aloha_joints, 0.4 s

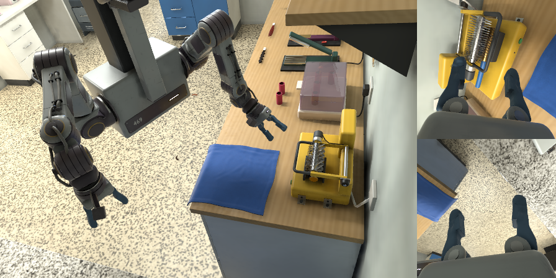R joints 163 1 -27 98 -15 -65 -12, 376 -346 427, 0 0 -100, 0 -100 0, 72. L joints 136 -8 0 139 14 50 -52, 389 256 231, 74 15 -65, -58 -33 -74, 57. Torso joints 580. Base. Camera 949 -380 1044, -62 39 -68, 66 73 -18
[2.367, -0.131, -0.003, 2.418, 0.237, 0.866, -0.911, 0.80, 2.843, 0.024, -0.465, 1.717, -0.267, -1.133, -0.209, 1.00, 0.580, 0.000, 0.000, 0.000]

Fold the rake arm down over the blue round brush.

[2.448, -0.137, 0.012, 2.481, 0.239, 0.849, -0.906, 1.00, 2.844, 0.023, -0.465, 1.718, -0.267, -1.132, -0.209, 1.00, 0.580, 0.000, 0.000, 0.000]
